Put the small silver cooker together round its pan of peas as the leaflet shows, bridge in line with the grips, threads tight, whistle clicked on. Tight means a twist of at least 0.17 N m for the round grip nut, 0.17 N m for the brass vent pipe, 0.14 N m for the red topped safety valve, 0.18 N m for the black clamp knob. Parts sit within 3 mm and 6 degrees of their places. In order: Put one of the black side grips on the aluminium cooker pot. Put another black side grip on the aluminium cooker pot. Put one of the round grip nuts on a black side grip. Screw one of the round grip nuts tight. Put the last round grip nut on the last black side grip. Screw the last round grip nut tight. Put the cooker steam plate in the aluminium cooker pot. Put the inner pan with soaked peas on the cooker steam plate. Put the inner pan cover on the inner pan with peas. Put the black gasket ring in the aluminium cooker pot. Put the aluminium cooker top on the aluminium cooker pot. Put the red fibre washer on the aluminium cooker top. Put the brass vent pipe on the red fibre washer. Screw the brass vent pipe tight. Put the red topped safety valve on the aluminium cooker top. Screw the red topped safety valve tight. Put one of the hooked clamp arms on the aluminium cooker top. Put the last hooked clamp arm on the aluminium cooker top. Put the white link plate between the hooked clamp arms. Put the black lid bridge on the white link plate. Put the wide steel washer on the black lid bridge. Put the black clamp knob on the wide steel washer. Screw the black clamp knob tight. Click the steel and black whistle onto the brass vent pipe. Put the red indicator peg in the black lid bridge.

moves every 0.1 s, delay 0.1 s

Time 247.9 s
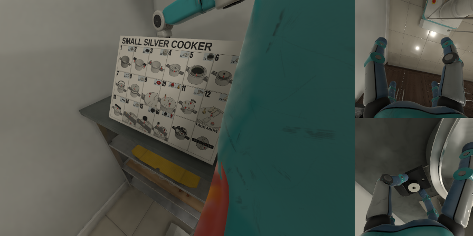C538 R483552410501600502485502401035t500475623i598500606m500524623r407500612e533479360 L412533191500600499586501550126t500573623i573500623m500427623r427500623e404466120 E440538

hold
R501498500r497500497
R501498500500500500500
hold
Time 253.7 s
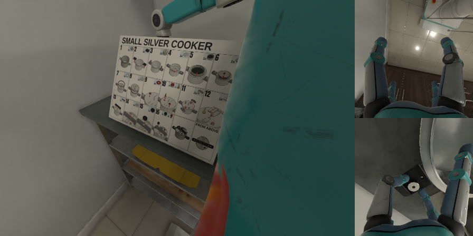C538 R482551408501600501470502405032t500478623i596500609m500523623r404500609e533479361 L412533191500600499586501550126t500573623i573500623m500427623r427500623e404466120 E440538

R499498500500487500500
R500498500500496500500
hold
hold
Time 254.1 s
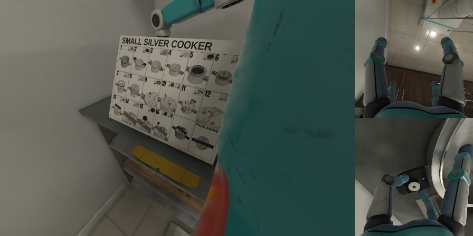C538 R481551409501600501488501401032t500477623i595500609m500523623r404500608e532479360 L412533191500600499586501550126t500573623i573500623m500427623r427500623e404466120 E440538

Rt500505500i501500499m500495500
hold
Rt500505500m500495500
Rt500505500m500495500
Rt500505500m500495500
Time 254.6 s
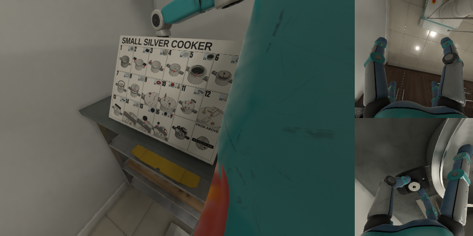C538 R481551409501600501488501401024t500482623i595500610m500519623r404500608e532479360 L412533191500600499586501550126t500573623i573500623m500427623r427500623e404466120 E440538

Rt500503500m500499500
R501498499500510500500t500505497i501500499m500491495r501500501e499496500
R501499499500528500500t500511494i498500501m500482490r505500504
R500499500500540501500t500515491i495500504m500477486
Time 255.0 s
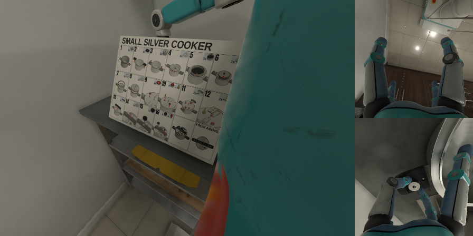C538 R482551409501600501482501402020t500484624i595500610m500517624r404500609e532479360 L412533191500600499586501550126t500573623i573500623m500427623r427500623e404466120 E440538

R501498500500543500500i494500505r505500504
R501498500500534500500t500515492i495500503r505500504
R501498500500517500500i497500502r505500504
Rr506500504
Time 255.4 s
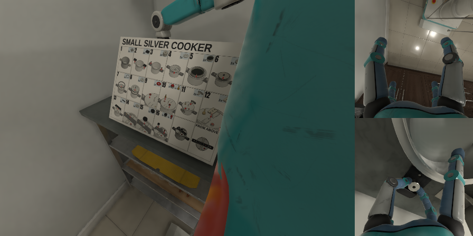C538 R484549411502600500432501426017t500485622i587500616m500515622r409500613e535476362 L415531193500600499586501551126t500573623i573500623m500427623r427500623e407463122 E440538

Ri495500503r506500504
Rr506500504
Rt500507497i498500501m500488495r501500501
Rt500501500i503500498m500499500r497500498
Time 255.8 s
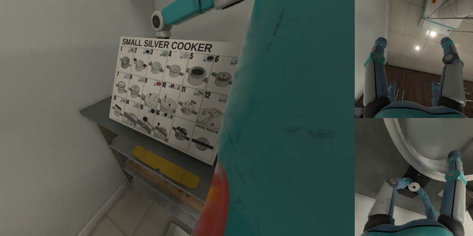C538 R484549411502600500429501429017t500486623i583500618m500515622r416500618e535476362 L415531193500600499586501550126t500573623i573500623m500427623r427500623e407463122 E440538

Rt500499500m500501500
Rt500497500m500503500
Rt500496499m500503499
Rt500495500i504500498m500504500r497500498
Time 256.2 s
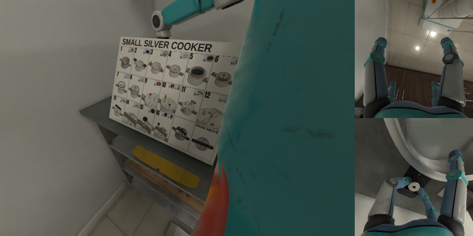C538 R484549411502600500429501429021t500484623i585500617m500518623r414500616e535476362 L415531193500600499586501550126t500573623i573500623m500427623r427500623e407463122 E440538

Rt500496500i507500495m500504500r494500496
Rt500497500i508500494r493500494
Rt500498500i507500495r494500495
Ri505500496
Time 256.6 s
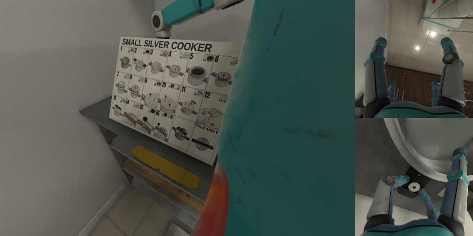C538 R484549411502600500429501429030t500479623i591500613m500522623r408500612e535476362 L415531193500600499586501551126t500573623i573500623m500427623r427500623e407463122 E440538

R500498499500496500500r498500498
R501497499500489500500i502500498
R501497499500480500500
R501498500500472500500r498500498
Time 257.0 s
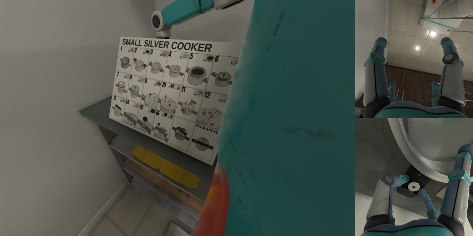C538 R484549411502600500435501424032t500477623i595500609m500523623r408500612e535476362 L415531193500600499586501551126t500573623i573500623m500427623r427500623e407463122 E440538

R501498500500467500500i502500498r498500498e501497500
R501498500500465500500
R501497500500473500500r497500497
R501498499500488500500
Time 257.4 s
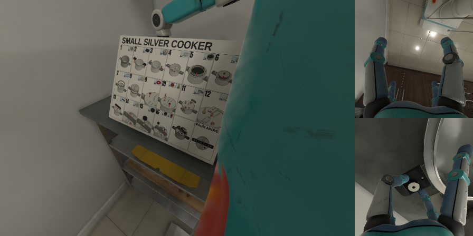C538 R482551409501600501476501403032t500477623i595500610m500523623r410500614e533478361 L412533191500600499586501550126t500573623i573500623m500427623r427500623e404466120 E440538

hold
hold
R501498500500500500500
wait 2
Rt500504500i502500498m500495500r493500494
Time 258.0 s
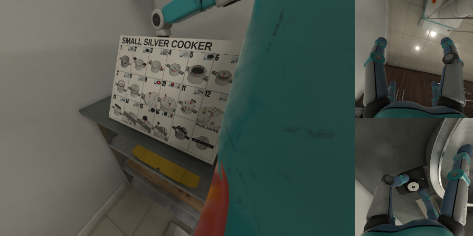C538 R482551408501600501487501401032t500477623i595500610m500523623r410500614e533478361 L412533191500600499586501550126t500573623i573500623m500427623r427500623e404466120 E440538

hold
Rt500504500r494500495
Rt500504500m500495500
Rt500504500i502500498m500495500
